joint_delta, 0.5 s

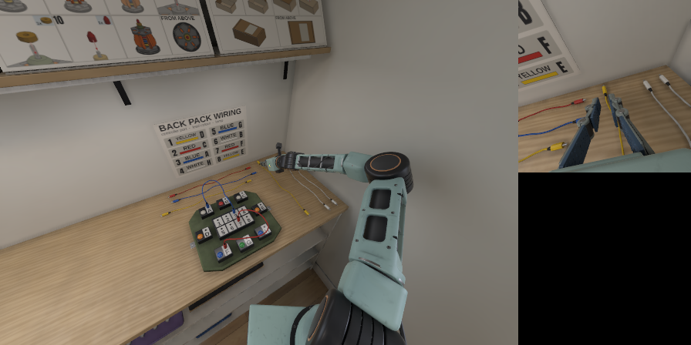R joints 34 76 59 87 -128 14 -117, 778 136 62, 70 41 -59, 51 -86 0, 21. Torso joints 381. Head 2 42. Camera 4 139 684, 74 3 -67, 4 -100 0

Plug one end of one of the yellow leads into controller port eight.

R428497435414559445485500 E500499
